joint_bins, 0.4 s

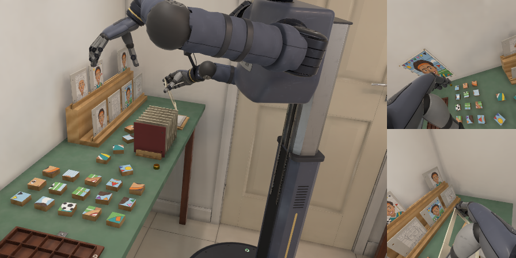R joints -45 12 23 140 -21 -56 119, 318 -450 971, 78 -5 -62, -7 -100 -1, 96, tips 15 -22 118, 21 113 119, 4 110 123, -13 112 119, -28 102 104. L joints 99 16 -85 106 64 -94 88, 508 -29 1183, 0 0 -100, -100 0 0, 96, tips 15 12 123, 21 -106 124, 4 -106 125, -13 -107 122, -28 -104 102. Torso joints 794. Base. Camera 466 1025 1470, -17 -89 -42, -98 15 8

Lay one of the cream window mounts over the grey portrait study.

164 149 124 120 148 47 98 255 128 128 128 128 128 128 128 128 128 128 128 128 128 128 128 128 128 128 128 128 128 128 255 128 128 128 128 128 128 128 128 128 128 128 128 128 128 128 128 128 128 128
